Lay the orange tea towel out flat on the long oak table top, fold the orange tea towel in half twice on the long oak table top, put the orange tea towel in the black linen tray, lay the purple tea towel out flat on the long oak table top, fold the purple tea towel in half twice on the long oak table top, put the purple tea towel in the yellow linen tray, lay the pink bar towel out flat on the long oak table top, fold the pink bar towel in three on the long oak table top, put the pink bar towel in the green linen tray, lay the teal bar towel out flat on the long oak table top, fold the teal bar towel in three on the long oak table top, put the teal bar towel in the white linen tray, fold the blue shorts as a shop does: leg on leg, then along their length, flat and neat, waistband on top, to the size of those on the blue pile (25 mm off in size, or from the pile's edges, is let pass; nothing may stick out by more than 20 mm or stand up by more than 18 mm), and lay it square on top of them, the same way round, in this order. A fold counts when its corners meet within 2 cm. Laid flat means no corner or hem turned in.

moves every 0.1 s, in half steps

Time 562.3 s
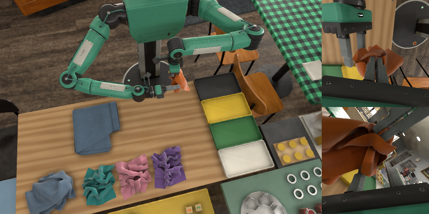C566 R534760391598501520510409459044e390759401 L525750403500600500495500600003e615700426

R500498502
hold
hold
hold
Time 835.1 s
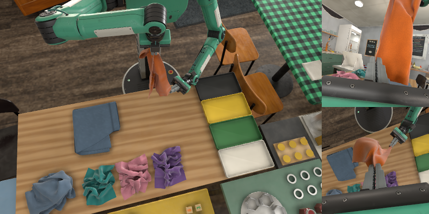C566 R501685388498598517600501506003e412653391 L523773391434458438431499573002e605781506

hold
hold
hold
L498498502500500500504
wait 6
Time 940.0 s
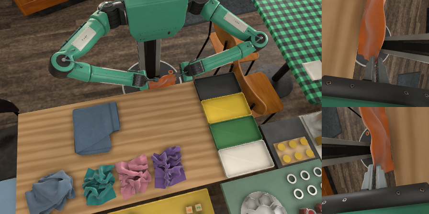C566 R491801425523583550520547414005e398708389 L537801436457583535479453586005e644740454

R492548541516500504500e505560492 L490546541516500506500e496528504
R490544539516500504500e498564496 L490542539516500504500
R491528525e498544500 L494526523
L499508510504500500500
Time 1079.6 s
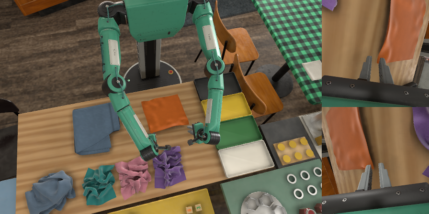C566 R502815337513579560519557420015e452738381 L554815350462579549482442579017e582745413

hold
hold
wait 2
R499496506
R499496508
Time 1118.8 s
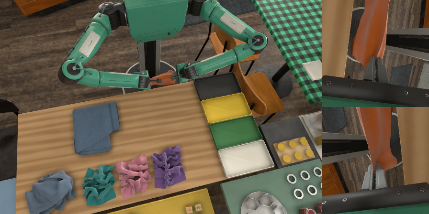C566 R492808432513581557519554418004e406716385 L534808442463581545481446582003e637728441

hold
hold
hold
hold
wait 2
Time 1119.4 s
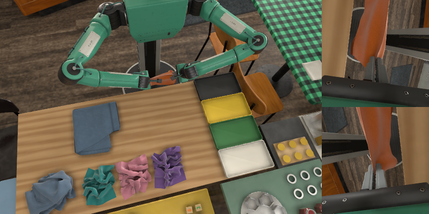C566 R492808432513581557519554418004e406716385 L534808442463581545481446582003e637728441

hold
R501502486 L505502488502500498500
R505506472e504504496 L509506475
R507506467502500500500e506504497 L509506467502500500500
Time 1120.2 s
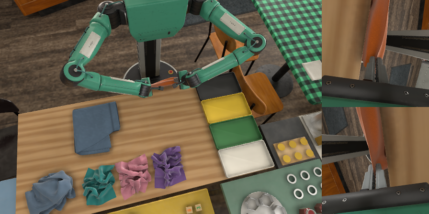C566 R494811421513580559519556420004e407718385 L536811432462579548481443580003e635730440

R505508466502500502500 L509508467502500500500
R508508461502500500500 L512508463
R508506457502500500500 L512506459504500500500
R508504457504500500500 L512506457
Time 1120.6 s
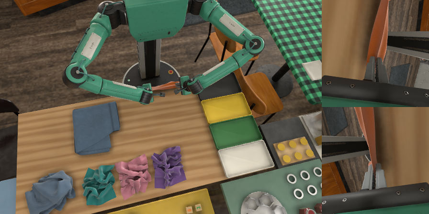C566 R496812413513579560519558421004e409721384 L538813423461578549482441579003e634732439

R508506457 L510506457502502500500
R508506455502500502500 L510506457504502498500
R509506453502500502500e525510492 L510506455504500498500e478504480
R510506455504500500500e527510493 L510508455502500500500
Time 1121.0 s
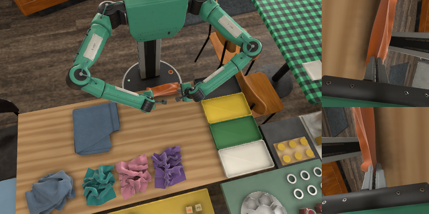C566 R498814403512577562518560422004e412724383 L540814413461577551482439577003e630733436

R510506457504500500500 L512508457502500500500
R508508459 L512508459504500500500
R506506460502500500500 L512506461
R508506465 L510506461502500500500
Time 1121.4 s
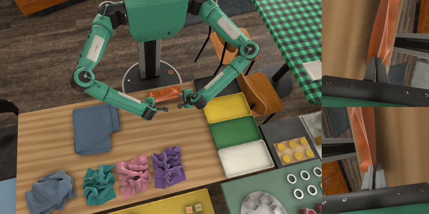C566 R501816394512576564518562424004e417726382 L542816404461575553482437576003e627736433

R510508465502500502500 L512506463502500500500
R510508465504500502500 L512508463
R510508465 L510508465502500500500
R509508469 L507508469
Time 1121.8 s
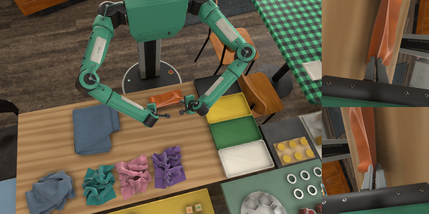C566 R503818386511574566517564425004e421730381 L544818396460574554483436575003e623738430

R507508473 L507508473
R507508473 L507508473
R505508474 L505508474e474504481
R501504486 L503506486e479500486
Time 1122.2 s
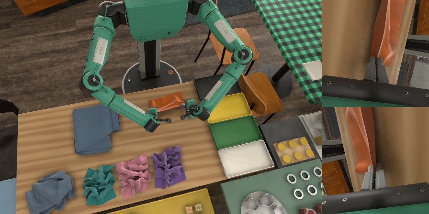C566 R504820380511574566518564425004e425732381 L546820390460574554483436575003e619739428

R500500496 L502500496500500498500e491502493
hold
hold
hold
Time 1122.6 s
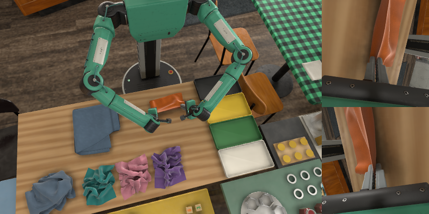C566 R504820380511574566518564425004e426732381 L546820390461574555482436574003e619739427

hold
R498500496504500500500 L502498498504502500500
R499498492510500503500 L505498492510502503500
R499498488512500503500 L507498489512500503500
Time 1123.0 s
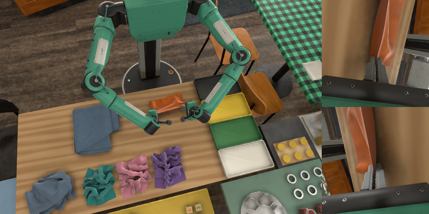C566 R504820379510571569517568428004e427734381 L546820389460571558484432572003e617740426

R499498488510500503500 L507498491510500503500
R499498494506498501500 L504498496506500501500
hold
hold
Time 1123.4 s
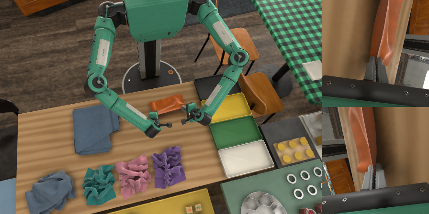C566 R504820377510568572517570431004e430736381 L547820387459568560484429569003e615742425

R496496500500500502515 L504498502500500498516
hold
hold
hold
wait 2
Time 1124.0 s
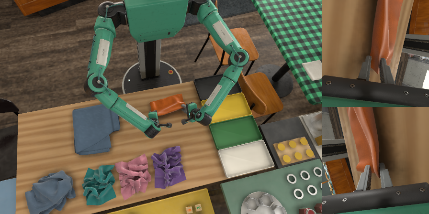C566 R504820377509569572516571431019e430736381 L547820387459568561484429569019e615742425

hold
hold
R498500502
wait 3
R501498494 L501498494
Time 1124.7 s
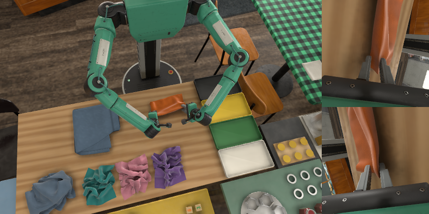C566 R504820377509569572516571431019e430736381 L547820387459568561484429569019e615742425

R503496488 L503498488
R506496484e520500500 L504498484
R505496486e520500500 L503498486
R503496486e518504500 L503498486
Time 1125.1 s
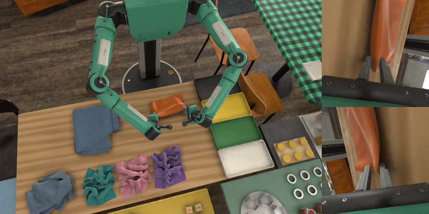C566 R505820373509569572516571431019e432735380 L548820384459568561484429569019e613742424

R501496486498500500500e516506500 L503498486
R504492484496500500500e512500499 L504492482496500500500
R506488484494500497500e510494499 L504486482494500499500
R504486484492500497500 L504484484492500497500
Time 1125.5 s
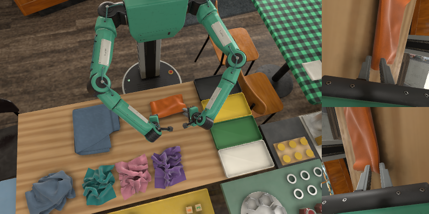C566 R506819370510570571517569430019e434735380 L549819380459569559484431570019e611742423

R504482482492500499500 L504482484492500497500
R504484484492500499500 L504486484492500497500
R504484482492500497500 L506486484492500499500
L503490492
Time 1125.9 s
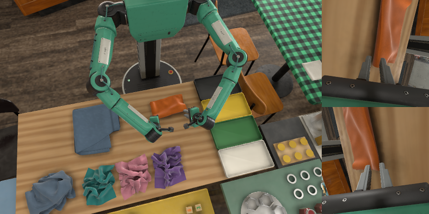C566 R506815366511574567518564426019e434732380 L550816376460573555483435574019e611739423

R500496498 L500494498498500500500
hold
L500498502
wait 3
L500498504
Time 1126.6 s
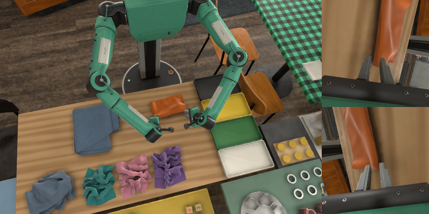C566 R507815365511574566518564425019e434732380 L550815376460574555483436574019e611738423

hold
hold
hold
R497484512486500499540 L499484510488500497540
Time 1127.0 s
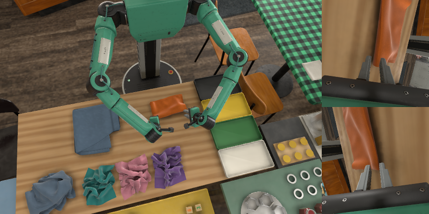C566 R507815365511575566518563425020e434732380 L550815376461574554482436575021e611738423

R496472520474500495540 L496470520475500493500
R494462523469500493529 L493464525469500491500
R494462523469500491500 L493466525469500493500
R494464520471500491500 L494466522471500493500
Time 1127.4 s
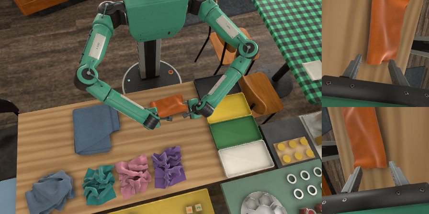C566 R505808370515587547521543412060e422720381 L549808381465587536479456587059e622729428

R494468520471500493500 L496468522471500493500
R492482535469500493500 L492482537469500493500
R488496557467500493500e462452514 L488496557467500493500e533462529
R485504569467500493500e471452513 L483502569467500493500
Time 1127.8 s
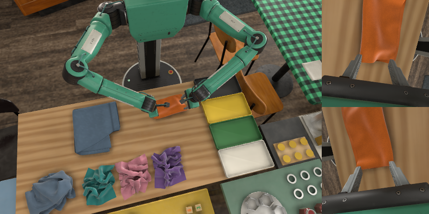C566 R503805379520595525523520405060e413710383 L546806390470595514477479595059e630720435

R483502571467500491500e471468513 L483502571467500493500
R483502569467500491500e463498512 L485504569467502491500
R483502567467500493500e459522512 L485506567467502491500
R484502565467500493500e469524509 L483504567467500493500
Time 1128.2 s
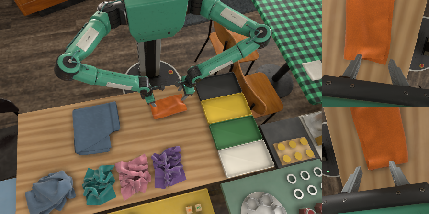C566 R500806393526597501523495403060e405707386 L543807404476597490478505597059e634713439

R486502563469500493500e483524504 L484502563469500493500
R494498540480500494500e494512499 L490498539480500496500
R499500514492500497500
L500500500
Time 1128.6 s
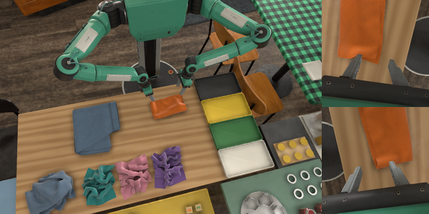C566 R499806400529595489523482404060e403710387 L541807411479595478478517596059e635714440

R500502500 L500502500500500500500
hold
hold
R494492499502500496493 L498502500500514496493
